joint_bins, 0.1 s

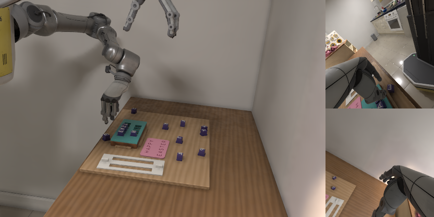R joints 103 40 -56 84 -108 98 -118, 630 6 1321, 0 0 -100, 100 0 0, 104, tips 9 -10 133, 25 112 135, 7 113 135, -11 113 131. L joints 32 82 -48 134 101 -52 -47, 415 269 938, 0 0 -100, 9 100 0, 14, tips 15 -29 134, 17 -72 135, 7 -47 80, -11 -44 71. Torso joints 780. Base. Camera 901 -885 1431, -22 92 -33, 96 27 9

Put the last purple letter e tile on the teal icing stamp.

128 128 128 128 128 128 128 255 128 128 128 128 128 128 128 128 128 128 128 128 130 124 127 126 131 121 118 35 128 128 128 128 128 128 128 128 128 128 128 128 128 128 128 128
